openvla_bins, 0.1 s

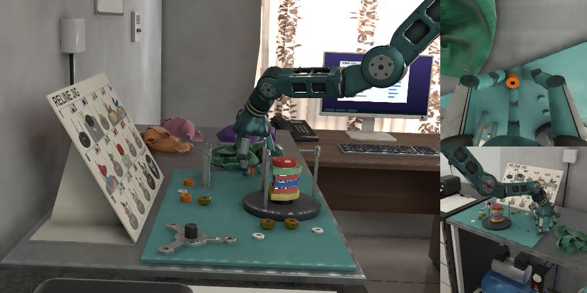R 79 57 1426, -3 97 23, 59 20 -78, 36, tips 0 -27 152, 23 13 152, -23 13 152. Base. Camera 400, 3 -97 -23

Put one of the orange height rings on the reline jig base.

128 128 128 128 128 128 62 128 128 128 128 128 128 128 128 128 128 128 128
